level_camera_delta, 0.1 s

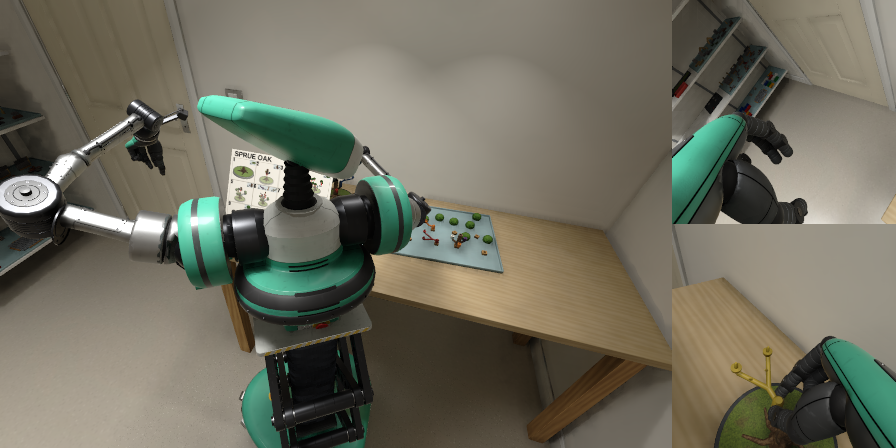R 0 737 1203, -38 92 -9, -22 1 98, 2, tips 15 34 124, 16 57 126, 7 45 63, -11 43 56, -22 42 51. L -541 504 872, 0 100 0, 75 0 -67, 45, tips 15 -16 124, 24 -76 125, 6 -77 125, -10 -40 66, -21 -39 59. Base. Camera 835, 2 63 77, 100 -3 0

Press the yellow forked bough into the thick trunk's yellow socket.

R500501500500500500498t500512496i502487495m500500500r500500500l500500500 L500500501500500500501t500500500i500500500r500500500l500500500 B500500500
